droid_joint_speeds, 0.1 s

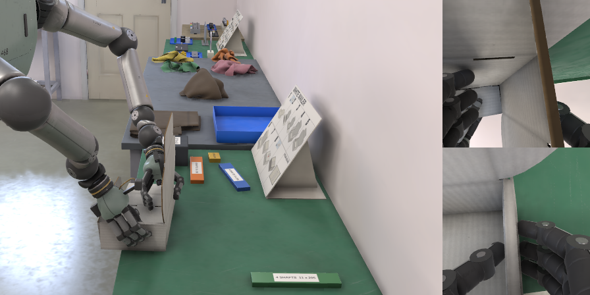R joints 75 36 -125 114 -25 -58 -134, 492 -128 46, 59 7 -80, 12 -99 0, 10, tips 0 -19 142, 23 9 144, 0 9 144, -23 9 144. L joints 59 51 -116 95 12 8 -46, 507 102 45, 39 -77 -50, 92 34 20, 58, tips 0 28 144, 23 -50 145, 0 -48 147, -23 -48 147. Torso joints 796. Base. Camera 831 -1364 758, -11 93 -35, 99 13 4

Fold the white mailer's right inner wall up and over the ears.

[0.13, 0.22, -0.35, 0.04, 0.95, 0.39, -0.47, 1.00, 0.000, 0.015, -0.005, 0.000, -0.010, 0.001, 0.000, 0.000, 0.000, 0.000, 0.000, 0.000, 0.00, 0.00, 0.00, 0.00, 0.00, 0.00, 0.00, 0.66, 0.000, 0.000, 0.000, 0.000, 0.000, 0.000, 0.000, 0.000, 0.000, 0.000, 0.000, 0.000, -0.001, 0.000, 0.000, 0.00]
